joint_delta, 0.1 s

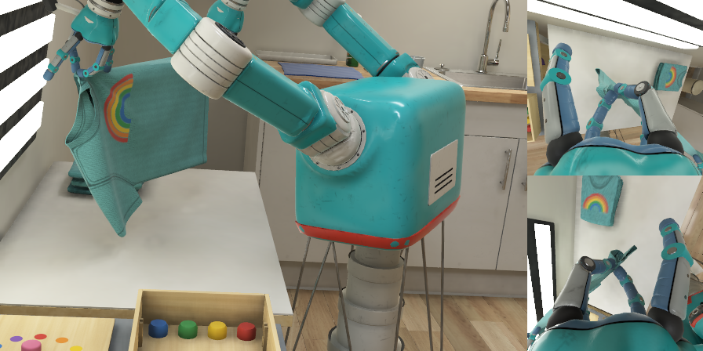R joints 132 25 -72 77 100 -99 -96, 439 51 1122, 44 -2 -90, -90 4 -44, 0, tips 0 -8 121, 75 0 121, 0 5 119, -75 0 122. L joints 145 100 -111 98 -72 88 22, 453 459 1115, 42 -2 -91, 91 -2 43, 0, tips 0 7 121, 75 0 122, 0 -4 119, -75 0 122. Torso joints 310. Base. Camera -499 1511 1343, 45 -85 -28, -87 -49 8

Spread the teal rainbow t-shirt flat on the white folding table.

R499502486490471542439500t500523482i500500500m500470472r500500500 L517537509546461503564500t500478482i501500500m500529472 B500500500
